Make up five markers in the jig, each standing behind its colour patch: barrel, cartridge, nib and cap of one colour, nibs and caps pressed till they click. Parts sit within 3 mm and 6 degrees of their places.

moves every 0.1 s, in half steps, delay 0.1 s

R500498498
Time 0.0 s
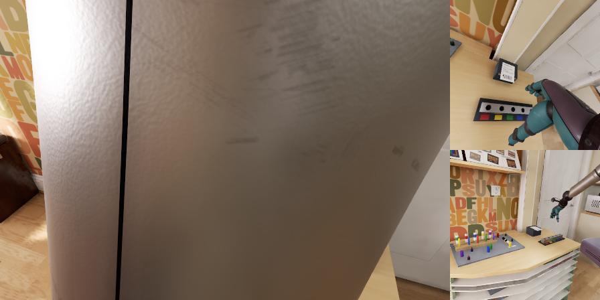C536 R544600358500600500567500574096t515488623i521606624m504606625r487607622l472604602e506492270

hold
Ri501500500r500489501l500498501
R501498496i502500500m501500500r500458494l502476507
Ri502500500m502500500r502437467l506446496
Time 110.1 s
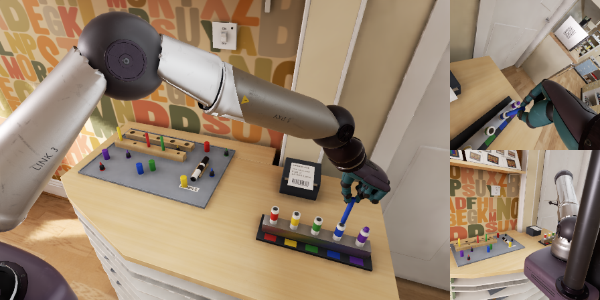C536 R577612357499600500600500507001t516535624i516556626m507545563r490543556l478542551e472524329

R498506500
R498506500
R498506498
R498506498
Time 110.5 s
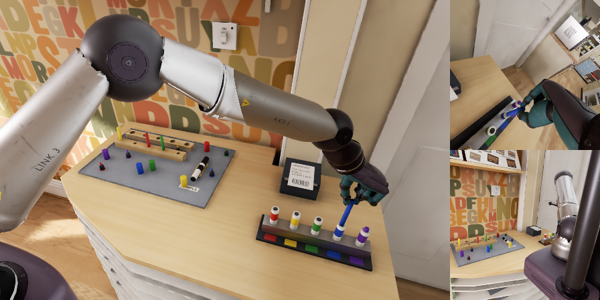C536 R577614357499600500600500507001t516535624i516556626m507545563r490543556l478542551e472524330

R498506498
R498504500
R496506499
R496508499
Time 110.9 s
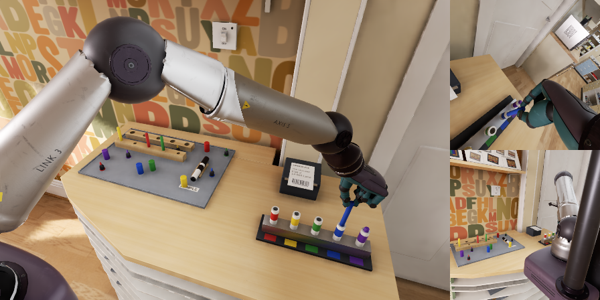C536 R577615357499600500600500507001t516535624i516556626m507545563r490543556l478542551e473525330

R496508498
R498504498
hold
hold
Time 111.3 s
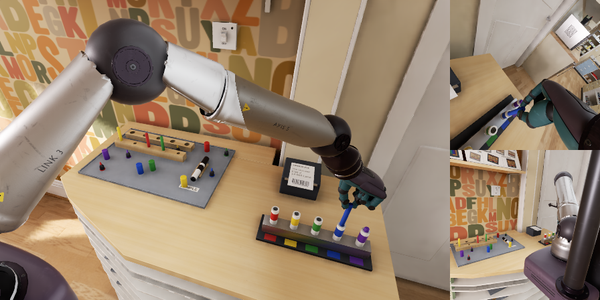C536 R577617357499600500600501507001t516535624i516556626m507545563r490543556l478542551e473526330

R498498500
hold
R498504500t501511496i502488495
R498522500
R498542498
R496562498
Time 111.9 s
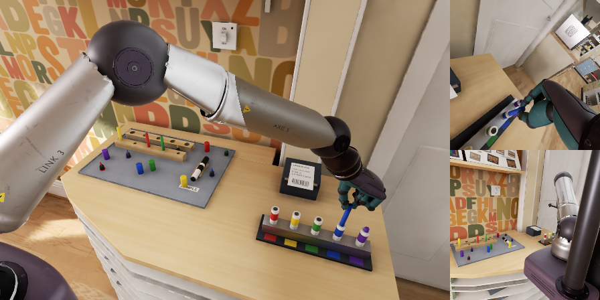C536 R577619357500600500600500507001t516535624i517556625m507545563r490543556l478542551e474527331

R496568498
R496556499
R498540500
R498522498
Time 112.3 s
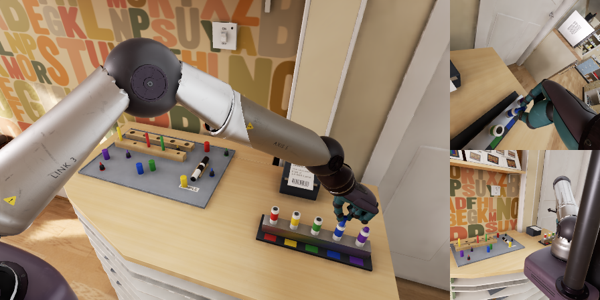C536 R577629357499600500600501507001t516535624i517556625m507545563r490543556l478542551e476532332

R498512498
hold
hold
hold
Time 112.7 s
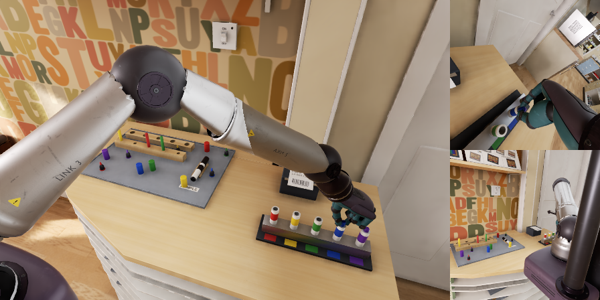C536 R577633357499600500600500507001t516535624i517556625m507545563r490543556l478542551e477534333

R498496500t501510498i501490497
R498490500t500504499i500496499
R496474501t500499500i500501500
R489458505500498500500t500497500i500502500
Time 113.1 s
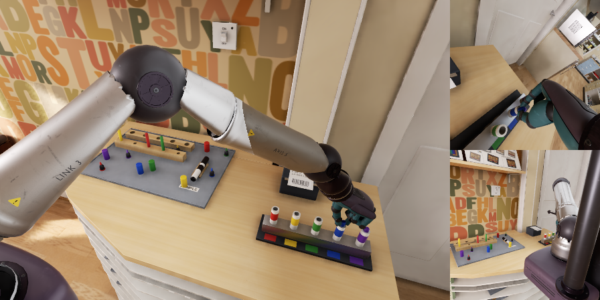C536 R577631357499600500600501507002t515534625i516557626m507545563r490543556l478542551e477533333

R467452520500494500500t500495500i500504500
R438456540500490500500t500490500i499512500m500498503r500499504l500499501
R412472561500484500500t500493500m500499504l501497503
R398484572500482500500i499507500m500499507r500498507l501498505
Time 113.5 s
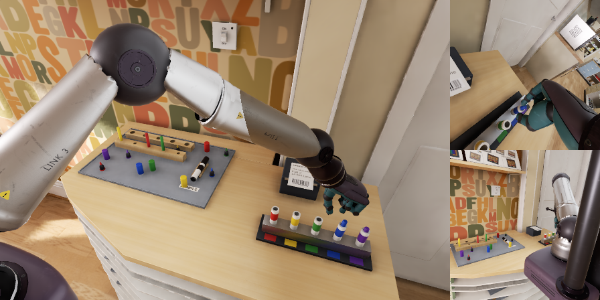C536 R570625362499600501599500511013t515527625i516565626m507544564r490542558l478541552e472527333

R392496575500480500500m500500506
R389498577500480500500m500500503r499501503l500500502
R387500578500480500500m500500502r500500502l500500502
R387500578500480500500m500500502r500500502
